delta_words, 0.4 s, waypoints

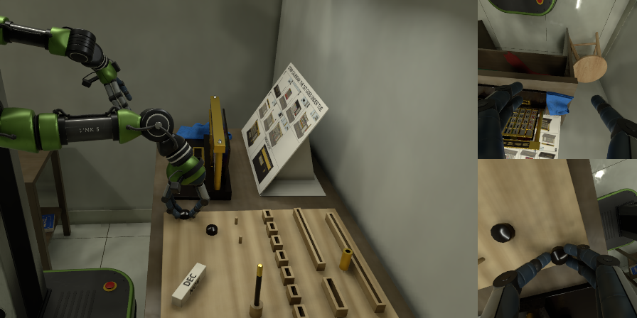R -86 597 808, 0 100 0, -99 0 12, 19, tips 0 -18 145, 12 18 146, -12 19 146. L -332 502 1251, 47 88 5, -13 1 99, 105, tips 0 62 146, 12 -60 147, -12 -61 147. Base. Camera 1423, 4 48 88, 100 -7 0

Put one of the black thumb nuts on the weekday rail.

R left 5 up 46 away 24 tipaway 0 close 14t500510497i500492497m500491497 L away 1t500500500i500500500m500500500 B500500500
